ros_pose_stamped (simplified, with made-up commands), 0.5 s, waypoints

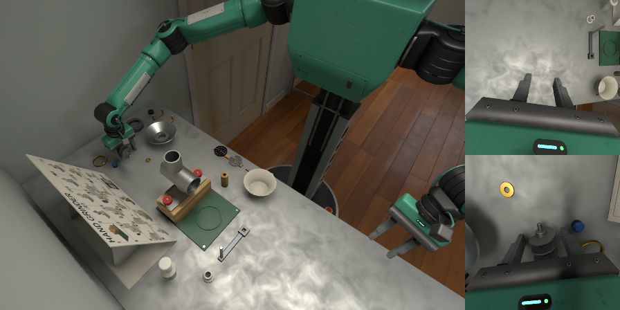R 620 -552 20, 0 0 -100, 100 0 0, 66. L 483 352 263, 40 -22 -89, -21 -97 15, 41. Base. Camera 890 218 864, -50 -39 -77, -63 77 2
right_pose: {position: {x: 0.6199, y: -0.5524, z: 0.0199}, orientation: {x: -0.707, y: -0.707, z: 0.001, w: 0.002}}
right_gripper: {position: 0.0658}
left_pose: {position: {x: 0.4828, y: 0.3520, z: 0.2625}, orientation: {x: 0.968, y: -0.089, z: 0.215, w: 0.095}}
left_gripper: {position: 0.0410}
base: {forward: 0.0000, left: 0.0000, turn_left: 0.000}

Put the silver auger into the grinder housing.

right_pose: {position: {x: 0.6195, y: -0.5521, z: 0.0164}, orientation: {x: -0.707, y: -0.707, z: 0.000, w: 0.001}}
right_gripper: {position: 0.0258}
left_pose: {position: {x: 0.4826, y: 0.3521, z: 0.2625}, orientation: {x: 0.968, y: -0.089, z: 0.215, w: 0.096}}
